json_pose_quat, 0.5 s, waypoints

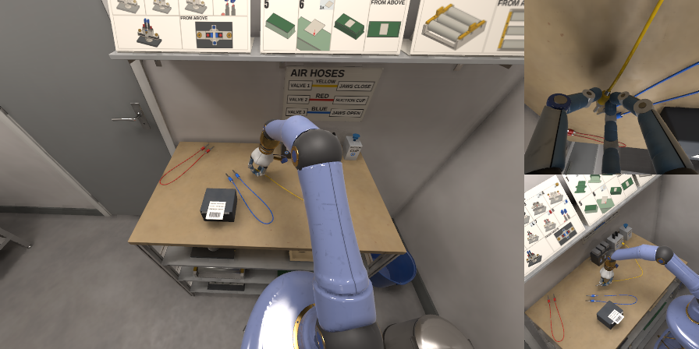R 633 204 56, 11 27 -96, -85 52 5, 8, tips 0 -25 146, 5 2 147, -6 2 147. Base. Camera 20 154 694, 68 3 -73, 4 -100 0
{"arm": {"position": [0.633, 0.204, 0.056], "rotation": [0.114, -0.480, 0.865, 0.091], "gripper": 0.008, "thumb": [0.000, -0.025, 0.146], "index": [0.005, 0.002, 0.147], "middle": [-0.006, 0.002, 0.147]}, "base": [0.000, 0.000, 0.000]}

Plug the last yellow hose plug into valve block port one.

{"arm": {"position": [0.634, 0.200, 0.070], "rotation": [0.117, -0.445, 0.884, 0.087], "gripper": 0.009, "thumb": [0.000, -0.015, 0.143], "index": [-0.009, -0.005, 0.138], "middle": [0.010, -0.006, 0.138]}}
